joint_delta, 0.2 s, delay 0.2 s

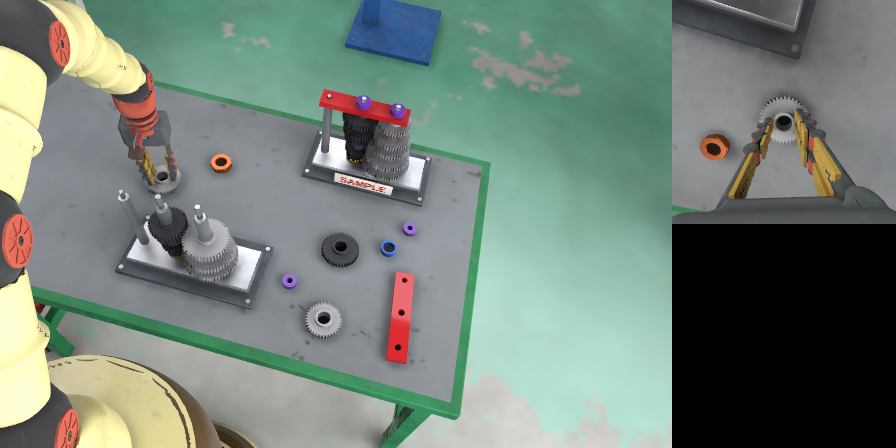R joints -20 36 35 72 0 37 0, 634 217 35, 0 0 -100, -34 94 0, 35. Torso joints 280. Base. Camera 31 -310 1007, 53 9 -85, 28 -96 7

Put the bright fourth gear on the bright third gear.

R503473501520500508502490 B500500500
